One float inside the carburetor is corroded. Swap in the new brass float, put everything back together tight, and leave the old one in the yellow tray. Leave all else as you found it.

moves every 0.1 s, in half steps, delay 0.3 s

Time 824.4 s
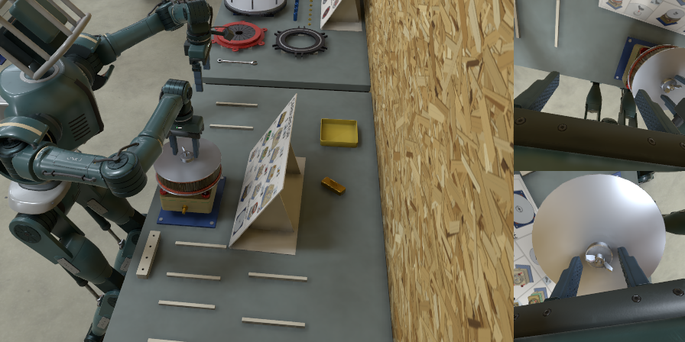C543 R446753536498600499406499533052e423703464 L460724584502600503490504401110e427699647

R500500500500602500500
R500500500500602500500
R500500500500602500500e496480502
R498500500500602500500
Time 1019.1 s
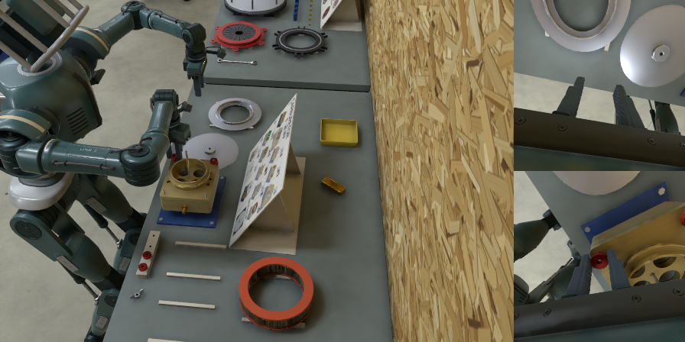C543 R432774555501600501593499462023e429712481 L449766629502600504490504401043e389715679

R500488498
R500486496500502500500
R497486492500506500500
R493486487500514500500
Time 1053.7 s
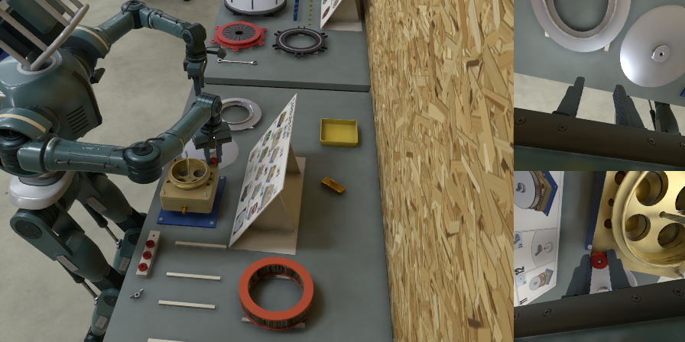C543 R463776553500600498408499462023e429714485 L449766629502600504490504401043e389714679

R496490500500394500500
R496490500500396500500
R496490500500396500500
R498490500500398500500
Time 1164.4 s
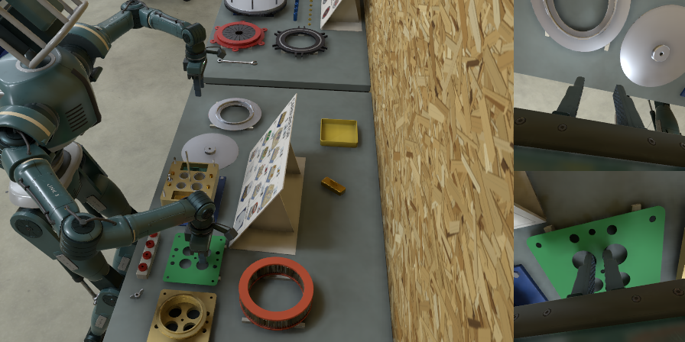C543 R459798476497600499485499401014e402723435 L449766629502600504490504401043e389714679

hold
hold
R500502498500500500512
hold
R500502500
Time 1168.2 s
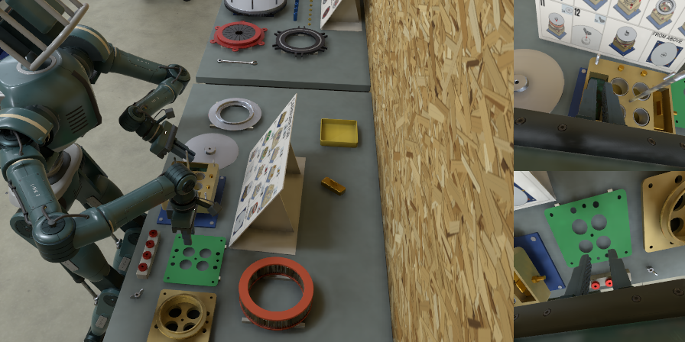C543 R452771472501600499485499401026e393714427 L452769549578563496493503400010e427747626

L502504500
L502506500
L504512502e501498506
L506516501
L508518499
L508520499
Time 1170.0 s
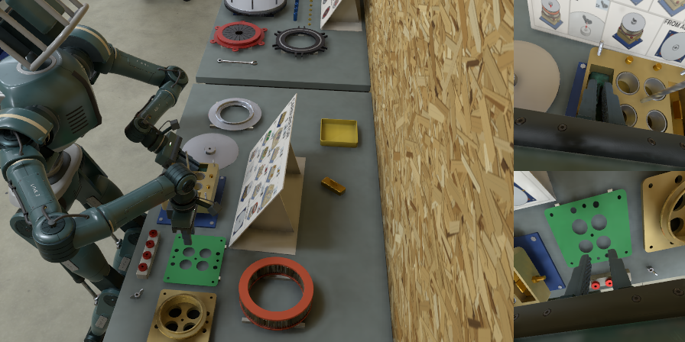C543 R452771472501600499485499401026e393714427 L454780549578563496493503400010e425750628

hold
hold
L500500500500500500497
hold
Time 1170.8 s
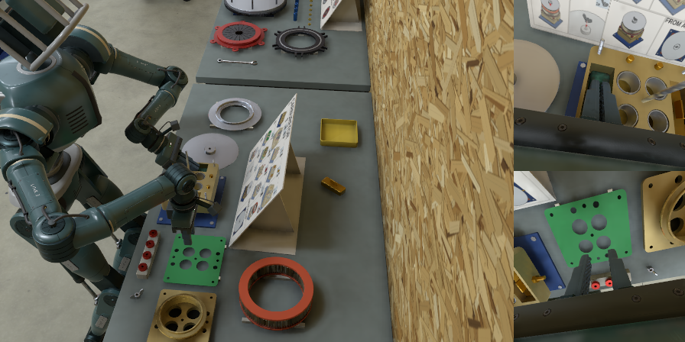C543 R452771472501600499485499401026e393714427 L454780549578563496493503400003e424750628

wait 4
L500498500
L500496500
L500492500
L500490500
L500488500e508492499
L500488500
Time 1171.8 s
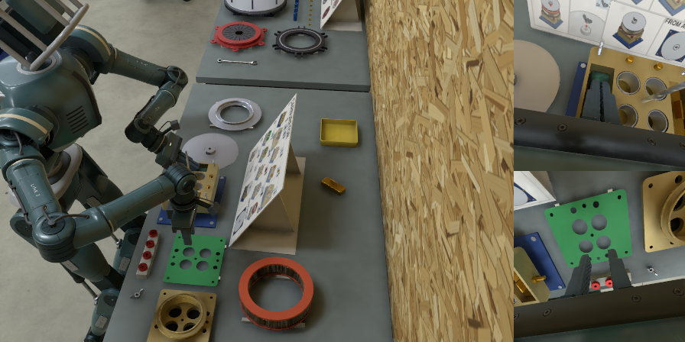C543 R452771472501600499485499401026e393714427 L454780549578563496493503400002e424750628

L500486500
L500486500
L500486500
L500486500
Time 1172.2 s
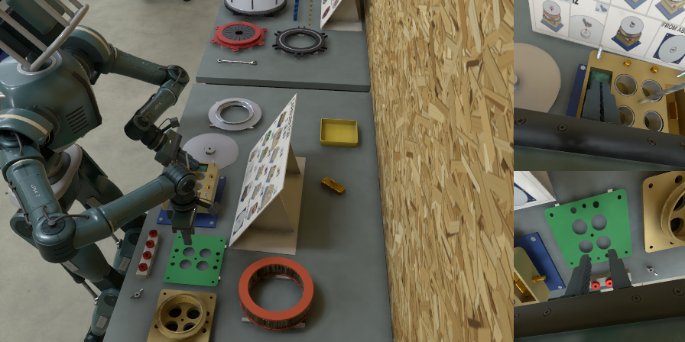C543 R452772472501600499485499401026e393714427 L454777549578563496493503400002e426749628

L500486500
L500486500
L500484500
L500482500
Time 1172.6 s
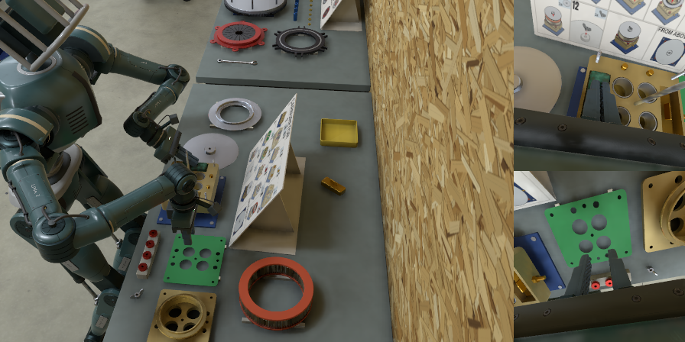C543 R452771472501600499485499401026e393714427 L454774549578563496493503400002e426748628

L500480500
L500478500
L500478500e508486497
L500476500
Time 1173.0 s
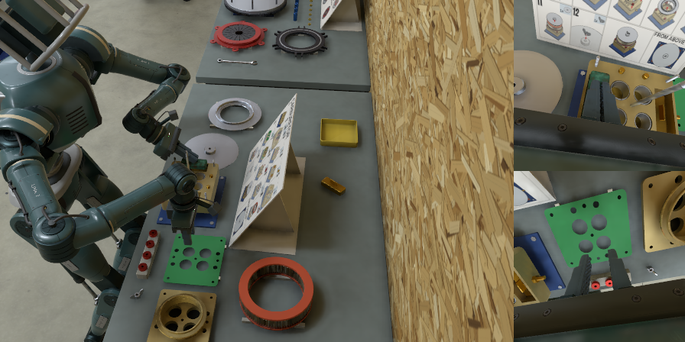C543 R452771472501600499485499401026e393714427 L454770549578563496493503400002e427747627

L500478500
L498482500
L498486500
L500490500
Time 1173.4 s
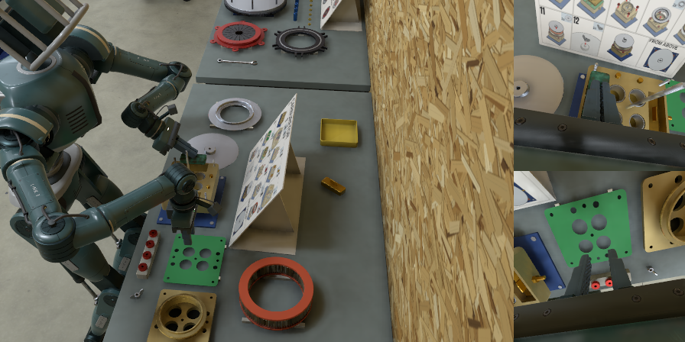C543 R452771472501600499485499401026e393714427 L454765549578563496493503400002e429744626

hold
hold
hold
hold
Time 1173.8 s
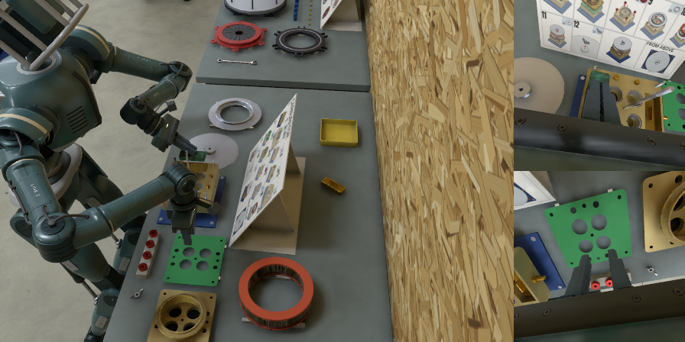C543 R452772472501600499485499401026e393714427 L454762549578563496493503400002e429744625

hold
L500502500
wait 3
L502498504
L507496507
L509494513
L514492519
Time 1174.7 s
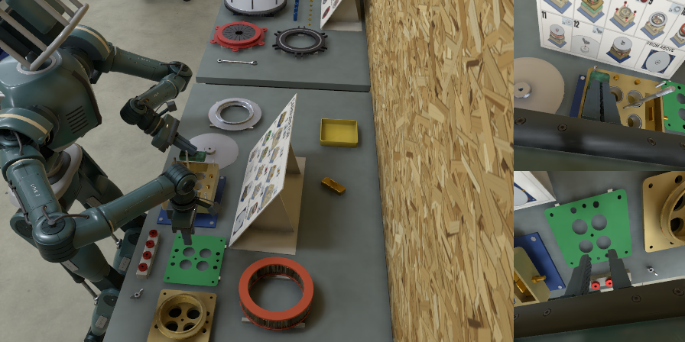C543 R452771472501600499485499401026e393714427 L454763549578563496493503400002e429744625

L519488526
L519488530
L521490534
L526490542500498498500e489480549
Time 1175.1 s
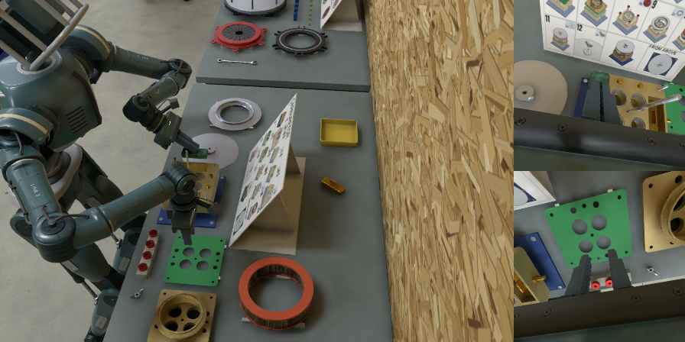C543 R452771472501600499485499401026e393714427 L456761552578563496493503400002e429742629

L533494551500496500500
L540498560500494500500
L545502570500492500500
L545504574500492500500e462476566
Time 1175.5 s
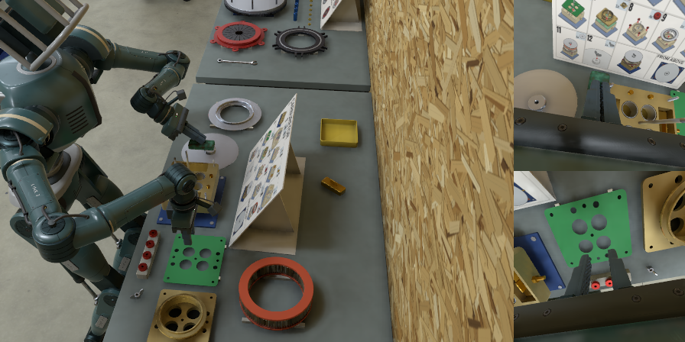C543 R452772472501600499485499401026e393714427 L461759560578563497493503400002e426739639

L544504578500490500500
L538502585500490500500
L531504591500490500500
L523504598500488500500
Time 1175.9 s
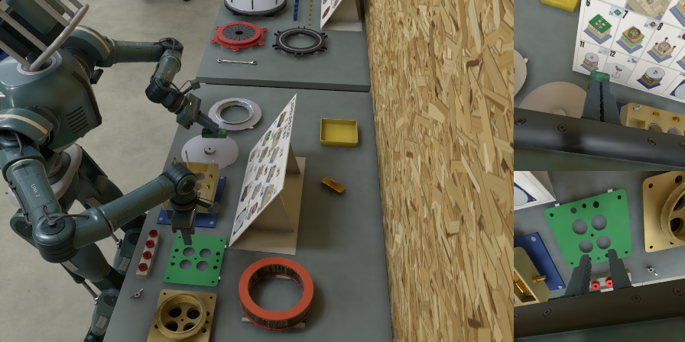C543 R452771472501600499485499401026e393714427 L471759575578563501499503400002e419734653

L518504603500486498500e437464558
L514506607500486498500
L512506609500488500500
L510506609500488502500
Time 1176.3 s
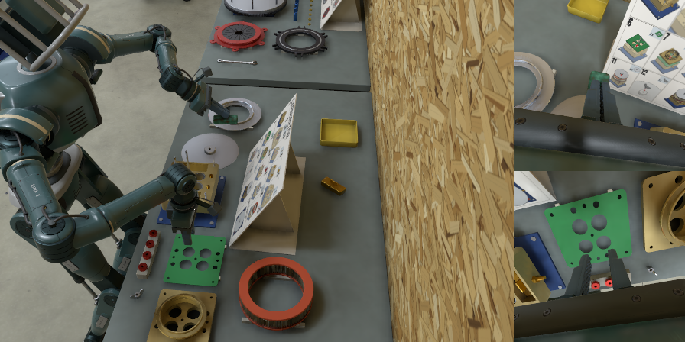C543 R452771472501600499485499401026e393714427 L478760595577563507507503400002e408729666

L508504606500486500500
L504506602500486500500
L493504599500488500500
L483504594500488500500
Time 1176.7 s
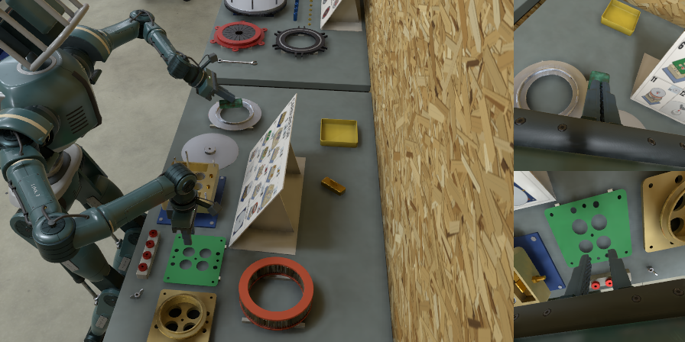C543 R452771472501600499485499401026e393714427 L481761620576563515517503401002e392721677

L477502591500488500500
L472502589500488500500
L470504589500488500500
L470504587500488500500
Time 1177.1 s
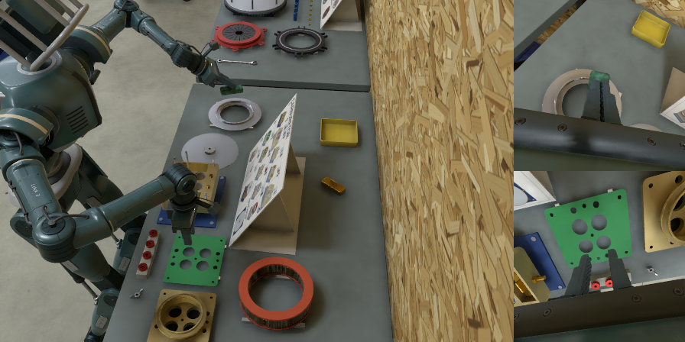C543 R452771472501600499485499401026e393714427 L480762642575563522526502404002e379713682

L470502587502488500500e452470501
L470502585500488500500
L473502577500490500500
L474504567500492502500
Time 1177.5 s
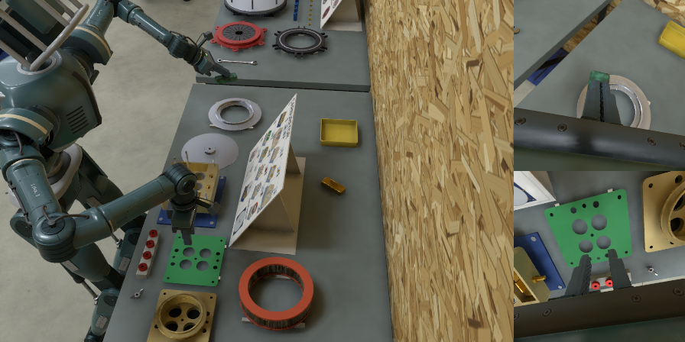C543 R452771472501600499485499401026e393714427 L474763662573563528535502406002e367703684

L482502548500494500500
L491500527500496500500
L495500513
hold
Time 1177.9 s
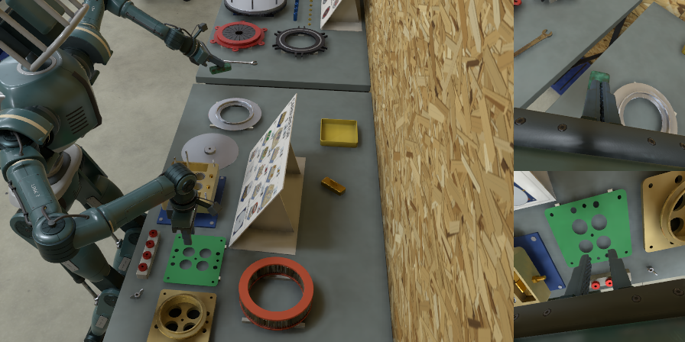C543 R452771472501600499485499401026e393714427 L468764680570563534542503409002e359698683

L500500500
hold
hold
B499502496
B499506490
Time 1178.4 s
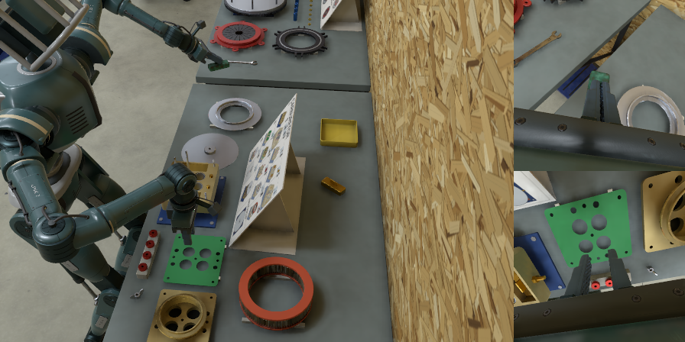C543 R452771472501600499485499401026e393714427 L466764684569563535544503410002e357697683

B499511483
B499515476
B499519469
B498523463
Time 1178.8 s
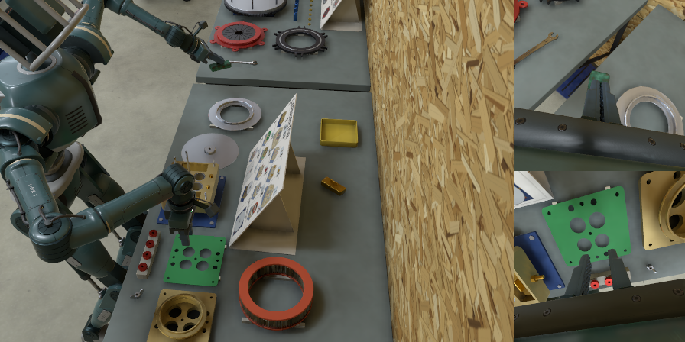C543 R450771472501600499483499401026e391714427 L469764683570563534542503409002e359697684

B498526457
B498528453
B498531448
B498534444
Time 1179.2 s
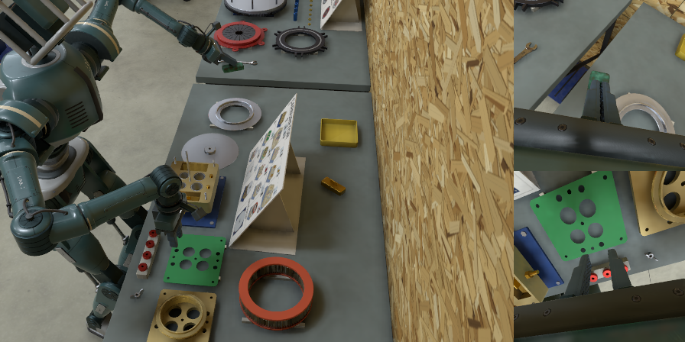C543 R442772471501600499473499404026e380714432 L482764679573563527532503405002e371697690

B499536442
B499536440
B498536439
B498537439
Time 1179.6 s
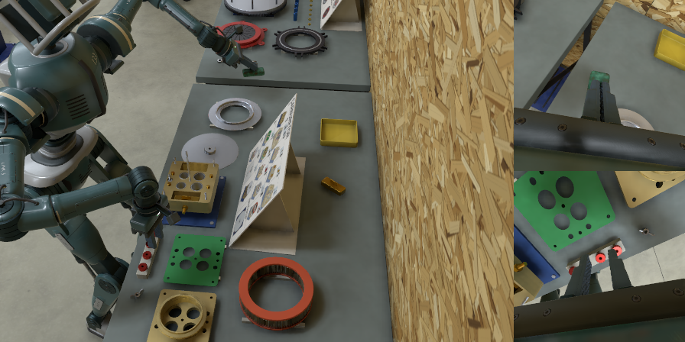C543 R428771470501600498458499409026e362714441 L502764669576563514516503401002e394697698

L500498500 B498537440
B498536441
B498535443
B498533446
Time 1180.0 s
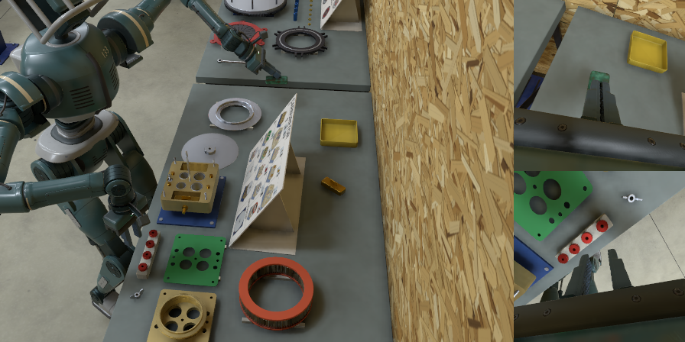C543 R413771472500600498442499419026e342714456 L523764653578563500497503400002e422697702

B498530450
B499527455
B499524460
B499520466
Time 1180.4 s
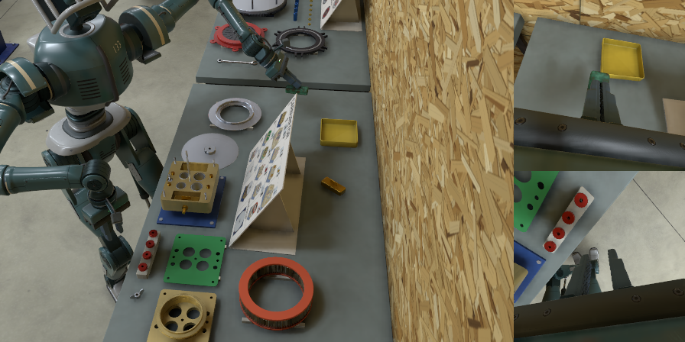C543 R400771477500600498428499430026e327714474 L540764636576563486480503402002e449697702

B498517473
B499513479
B499508486
B500504493
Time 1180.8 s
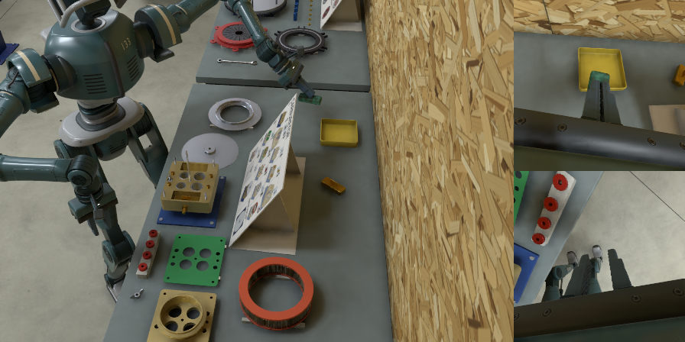C543 R391771481500600498421499439026e318714487 L549764622574563477469503405002e468697698

hold
hold
hold
Re500510500 L500500500e496512502
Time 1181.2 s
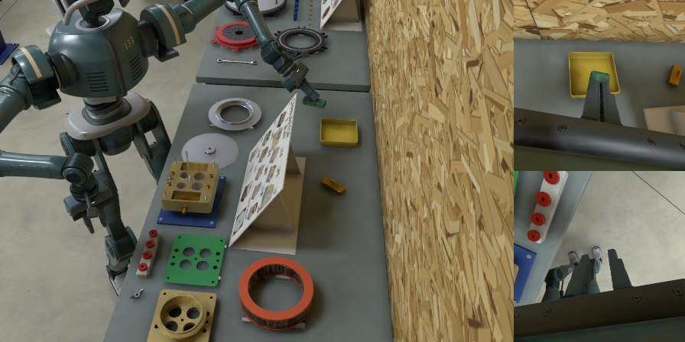C543 R389771482500600498419499442026e315714493 L552764618573563474465503406002e475697696

L504502498
L510504497
L519508495
L526516493
L534518489
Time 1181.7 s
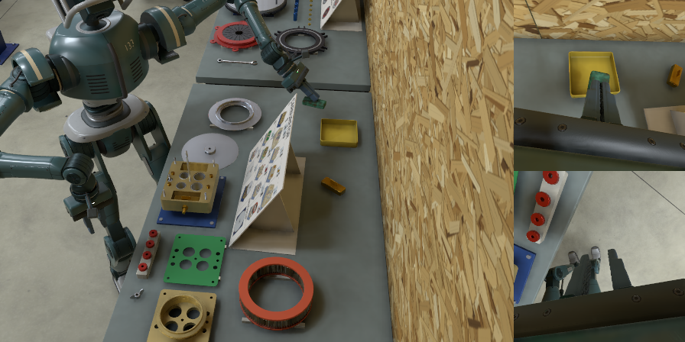C543 R389772482499600498419499442026e315716493 L552764618573563474465503406002e475699696

L538520487
L540522488
L539522490
L536522490
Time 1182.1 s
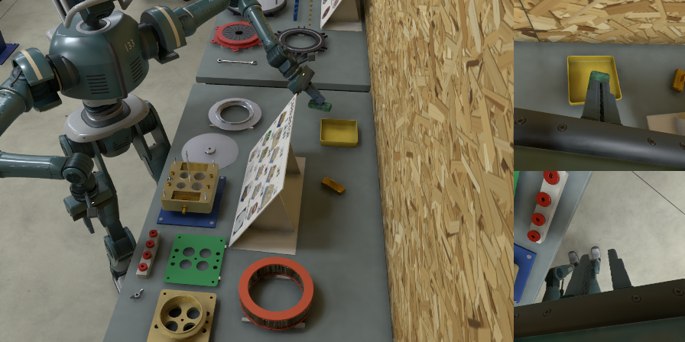C543 R389771482500600498419499442026e315716493 L558767616573563474465502406002e478702694

L533522490
L527526491
L523530493
L518534496
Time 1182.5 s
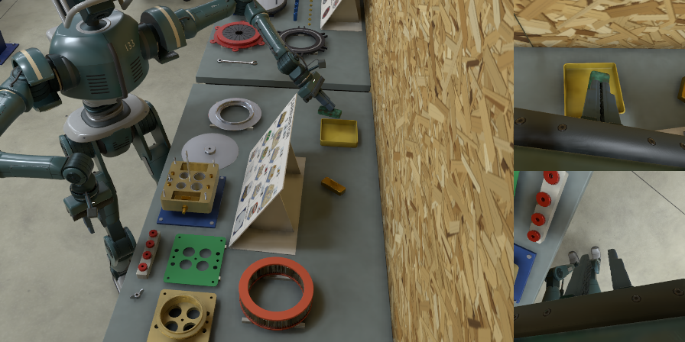C543 R389771482500600498419499442026e315716493 L566772614573563474465502406002e483707689

L514536496
L512536494
L511532496
L507526498
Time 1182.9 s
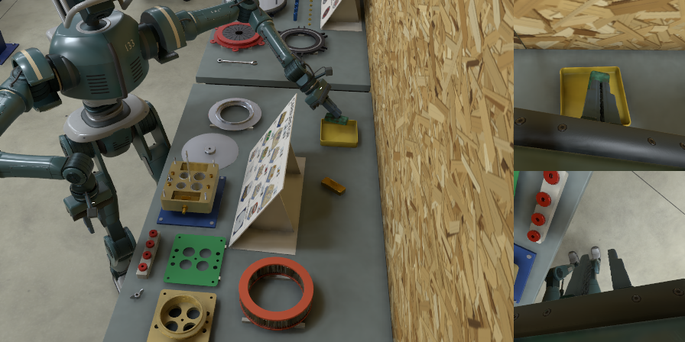C543 R389771482500600498419499442026e315716493 L572779612573563474465502406002e487712685

L503522500
L501516498
L500514497
L500514500
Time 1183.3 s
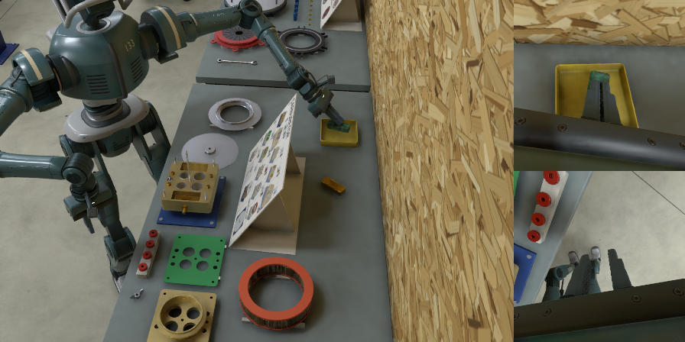C543 R389771482500600498419499442026e315716493 L574786611573563474465502406002e489716681

L499512502
L499512502
L500510500
L502508501
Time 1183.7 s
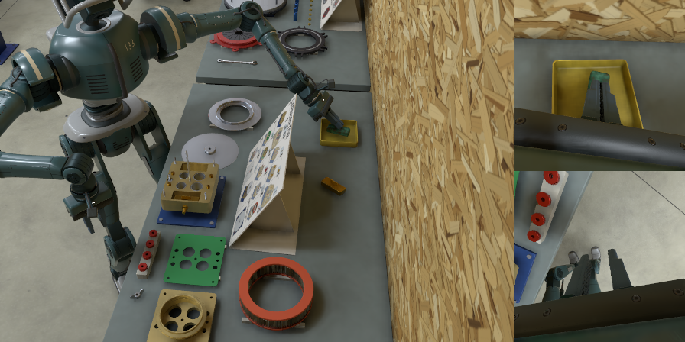C543 R389771482500600498419499442026e315716493 L574789611573563474465502406002e489717680

L500504500
hold
hold
hold
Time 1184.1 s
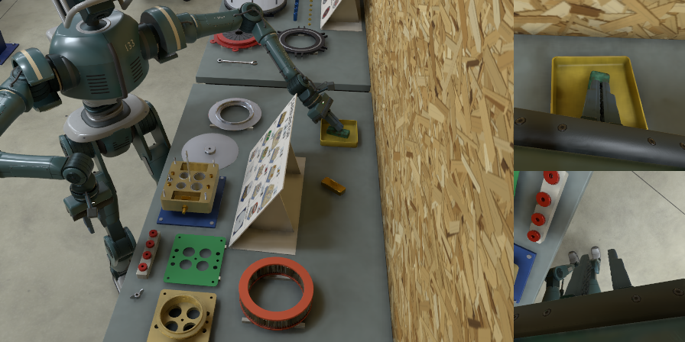C543 R389771482500600498419499442026e315716493 L574792611573563475465503406002e490718679

hold
L501500498
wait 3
L500502500
L500504500
hold
hold
L500504500500500500526
hold
hold
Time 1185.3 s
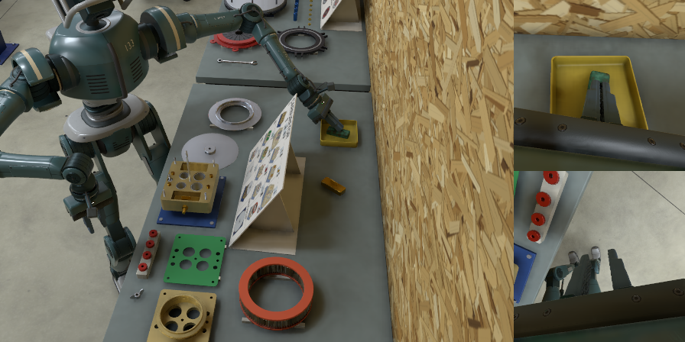C543 R389771482500600498419499442026e315716493 L574792611573563474465503406002e490718679

hold
hold
hold
L500502500
